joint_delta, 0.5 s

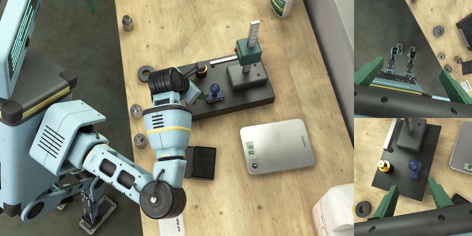R joints 65 99 -13 132 -94 83 -128, 415 -438 190, 53 -13 -84, -23 -97 1, 58. L joints 160 -2 -75 66 -53 115 -97, 361 -56 399, 0 0 -100, 0 -100 0, 110. Torso joints 399. Camera -136 -826 1429, 32 28 -91, 59 -81 -4

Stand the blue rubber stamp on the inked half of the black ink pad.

R503525394495411385525500 L500500500500500500500500
